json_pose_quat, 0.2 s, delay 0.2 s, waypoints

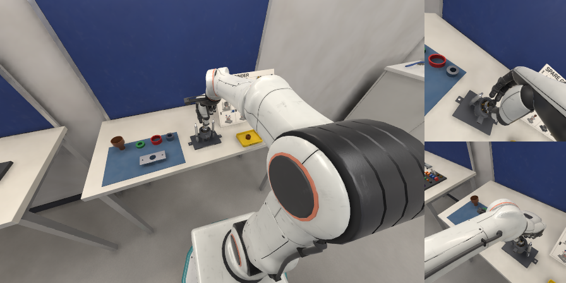R 599 30 133, -1 0 -100, 100 9 -1, 24, tips 21 43 176, 33 89 178, 9 89 178, -14 57 94, -30 55 85. Camera 19 136 592, 68 -17 -72, -25 -97 0
{"arm": {"position": [0.599, 0.030, 0.133], "rotation": [0.001, -0.674, -0.739, 0.003], "gripper": 0.024, "thumb": [0.021, 0.043, 0.176], "index": [0.033, 0.089, 0.178], "middle": [0.009, 0.089, 0.178], "ring": [-0.014, 0.057, 0.094], "little": [-0.030, 0.055, 0.085]}}

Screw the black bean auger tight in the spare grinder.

{"arm": {"position": [0.598, 0.031, 0.133], "rotation": [0.001, -0.565, -0.825, 0.000], "thumb": [0.020, 0.044, 0.176], "index": [0.034, 0.089, 0.178], "ring": [-0.014, 0.058, 0.093], "little": [-0.030, 0.055, 0.084]}}
